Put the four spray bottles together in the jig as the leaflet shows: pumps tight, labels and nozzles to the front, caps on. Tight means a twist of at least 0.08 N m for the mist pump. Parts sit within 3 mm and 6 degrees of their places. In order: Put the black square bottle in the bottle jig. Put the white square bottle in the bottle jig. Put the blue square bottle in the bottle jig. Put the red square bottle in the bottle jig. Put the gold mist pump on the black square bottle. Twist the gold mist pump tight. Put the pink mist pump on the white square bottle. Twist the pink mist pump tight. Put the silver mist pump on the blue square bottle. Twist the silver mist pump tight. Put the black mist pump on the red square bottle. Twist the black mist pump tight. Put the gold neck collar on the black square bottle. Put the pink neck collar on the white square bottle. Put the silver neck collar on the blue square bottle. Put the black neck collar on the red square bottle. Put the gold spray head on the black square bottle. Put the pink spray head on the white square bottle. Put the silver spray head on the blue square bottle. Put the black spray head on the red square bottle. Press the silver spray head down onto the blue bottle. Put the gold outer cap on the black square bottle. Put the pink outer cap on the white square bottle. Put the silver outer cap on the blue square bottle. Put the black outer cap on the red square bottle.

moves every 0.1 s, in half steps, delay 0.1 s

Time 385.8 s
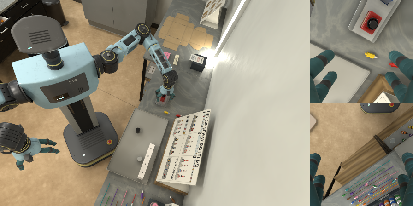C559 R410700298500600500586500552112t519434631i519566631m481566631r481434631e334642312 L550762413501600501599499511076t518546631i519454631m481454631r481546631e507684472

L432500349499586502500
L432504349499586502500
L433504351500586500500
L433508351497586501500
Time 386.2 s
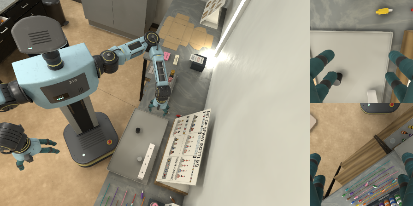C559 R410700298500600500586500552112t519434631i519566631m481566631r481434631e334643312 L539762387500600501592500462076t518546631i519454631m481454631r481546631e521687458

L432510349497586501500
L432514349497586501500
L433518351500586500500
L433524351500586500500
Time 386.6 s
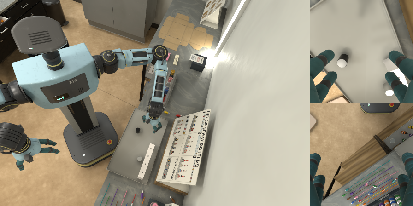C559 R410700298500600500586500552112t519434631i519566631m481566631r481434631e334643312 L529764362500600501562500422076t518546631i519454631m481454631r481546631e532690436

L435530352497584501500e503522339
L435540354497582501500
L440550362497578501500
L449564385497566501500
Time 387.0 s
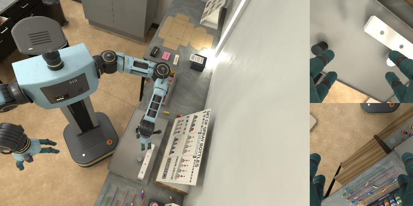C559 R410700298500600500586500552112t519434631i519566631m481566631r481434631e334643312 L518769337500600501518501402076t518547631i519454631m481454631r481546631e534694408

L461572414496550499500
L476566449496530499500
L489552476
L497532493
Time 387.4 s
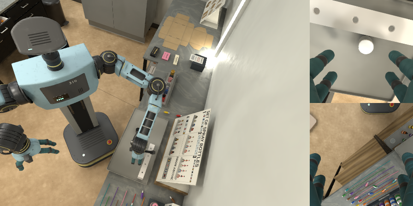C559 R409700298500600501586500552112t519434631i519566631m481566631r481434631e334643312 L511780320500600501486501401076t518547631i519454631m481454631r481546631e528700390

hold
L500504500498500499500
hold
hold
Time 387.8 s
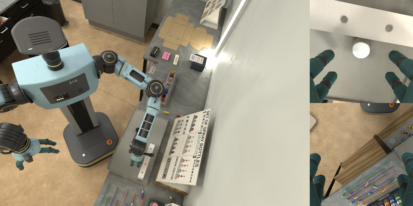C559 R409700298500600501586500552112t519434631i519566631m481566631r481434631e334643312 L511784319500600500484500401076t518547631i519454631m481454631r481546631e527702389

hold
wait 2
L501498506
hold
hold
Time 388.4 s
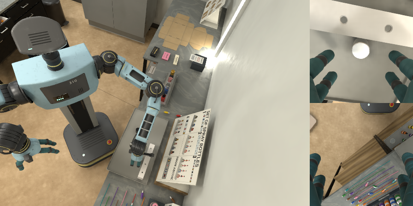C559 R409700298500600501586500552112t519434631i519566631m481566631r481434631e334643312 L511784319500600500484500401076t518547631i519454631m481454631r481546631e527702389

hold
hold
L499514502t500488500i500511500m500513500r500488500
L499530502
L498536503t500488500i500511500m500512500r500488500
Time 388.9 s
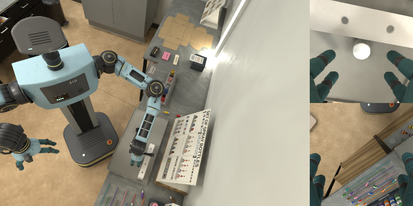C559 R409700298500600501586500552112t519434631i519566631m481566631r481434631e334643312 L511785319500600500484500401066t518540631i519458631m481459631r481541631e527702389

L499532502t500488500i500512500m500512500r500488500
L499520502t500488500i500512500m500512500r500488500
Lt500488500i500512500m500512500r500488500
Lt500487500i500513500m500512500r500487500
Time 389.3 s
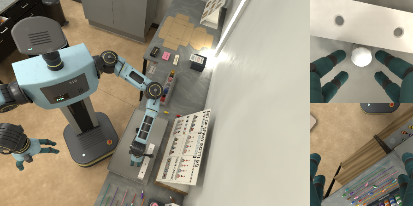C559 R409700298500600501586500552112t519434631i519566631m481566631r481434631e334643312 L511790319500600500484500401037t518525631i519472631m481474631r481527631e526705388

Lt500494500i500512500m500510500r500489500
Lt500499500i500501500m500505500r500494500
Lt500493498i500509497m500506498r500493498
Lt500482493i500524490m500519491r500480491
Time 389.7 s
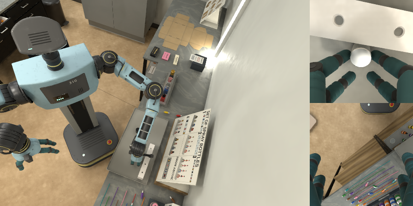C559 R409700298500600501586500552112t519434631i519566631m481566631r481434631e334643312 L511790319500600500484500401026t518520632i519478632m481484631r481516631e526705388

L499498502t500475488i500536481m500530483r500470482
L499486502t500477489i500535482m500524486r500477486
L499470504t500480491i500532484m500515491r500485491
L500442507t500481492i500531485m500514492r500487492
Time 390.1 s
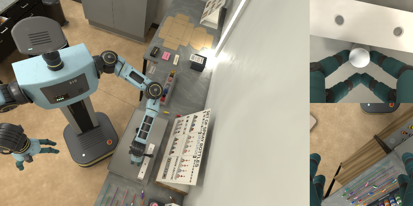C559 R409700298500600501586500552112t519434631i519566631m481566631r481434631e334643312 L511789319500600500484500401022t518517631i519479632m481494627r481505627e526705388

L505416515t500482493i500530486m500513493
L510392535r500488493
L519378558
L527382587t501483493i500529487m500512494e534444594
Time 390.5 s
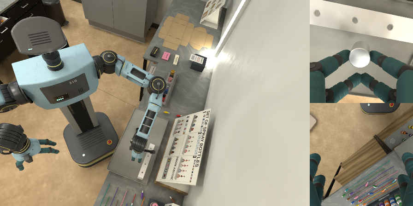C559 R409700298500600501586500552112t519434631i519566631m481566631r481434631e334643312 L512775323501600499484499401022t518517631i519479632m481494627r481505627e529699393

L536394610e529446615
L541414630i500528487m500511494r500489494
L543434641t500483493
L546450648
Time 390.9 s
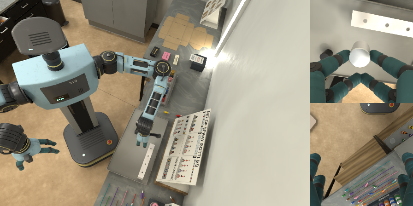C559 R409700298500600501586499552112t519434631i519566631m481566631r481434631e334643312 L518758341501600499484499401022t519517631i519479632m481494627r481505627e534690412

L549464652
L549476654
L550484657
L550492657
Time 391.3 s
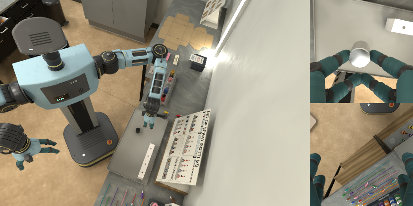C559 R410700298500600501586500552112t519434631i519566631m481566631r481434631e334643312 L526752366501600499484499401022t519517631i519479632m481494627r481505627e531688439

L550498657
L550504657503498499500
L548510656
L550514657e396490589
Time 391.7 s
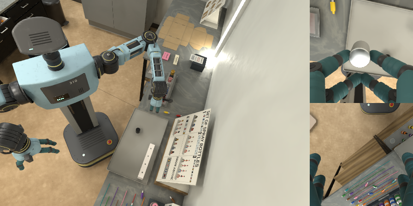C559 R410700298500600501586500552112t519434631i519566631m481566631r481434631e334643312 L535752392500600499484499401022t519517631i519479632m481494627r481505627e516688463

L550518657e401494571
L551522656e407494558
L548526656e419494543
L547530653e430498533
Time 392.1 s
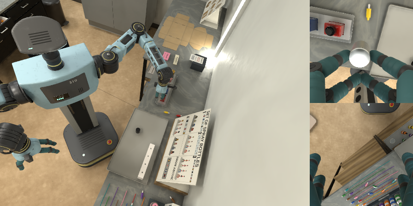C559 R410700298500600501586500552112t519434631i519566631m481566631r481434631e334643312 L543755417500600499485499401022t519517631i519479632m481494627r481505627e499686477

L546534652
L541536637
L536538617
L524536580
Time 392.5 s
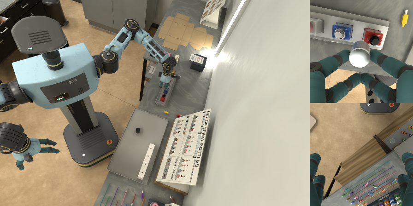C559 R410700298500600501586500552112t519434631i519566631m481566631r481434631e334643312 L551761441500600499485499401022t519517631i519479632m481494627r481505627e489686481

L514530548
L505520522
hold
hold
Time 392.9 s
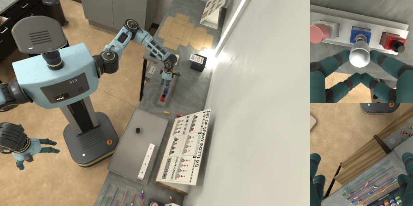C559 R410700298500600501586500552112t519434631i519566631m481566631r481434631e334643312 L553766449500600500485500401022t519517631i519479632m481494627r481505627e488686481

L499500502
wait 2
L506504499504500501500t500484494i501528487e512506496
L512510496509500501500i501528487e524506492
L513516494i501528487
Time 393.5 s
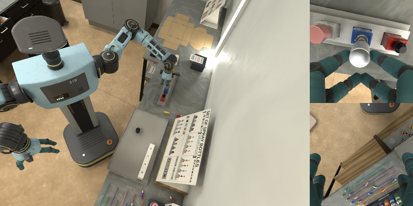C559 R410700298500600501586500552112t519434631i519566631m481566631r481434631e334643312 L554767450500600500485501401022t519517631i519479632m481494627r481505627e489686481

L511516495i501528487
L504516498i501528487
L500516500i501528487
L499516502i502528487
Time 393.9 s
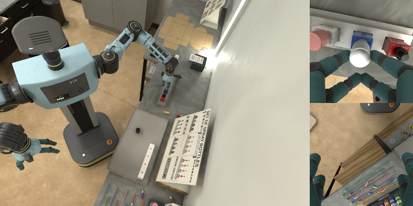C559 R410700298500600501586500552112t519434631i519566631m481566631r481434631e334643312 L556770449500600504485504401022t519517631i519479632m481494627r481505627e492687480

L497518501i502528487
L497520501i502528487
L498520499i502528487r500490494
L498520499i502528487
